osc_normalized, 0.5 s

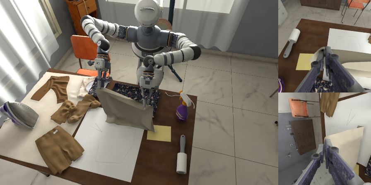R 603 -141 304, 78 11 -62, -62 6 -78, 2. L 612 126 240, 72 10 -69, 17 -98 4, 3. Camera 1167 271 1064, -59 -19 -78, -27 96 -3

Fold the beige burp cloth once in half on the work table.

[-0.382, -0.009, -0.265, -0.026, 0.198, -0.002, 1.00, -0.363, -0.011, -0.249, -0.083, 0.157, 0.041, 1.00]
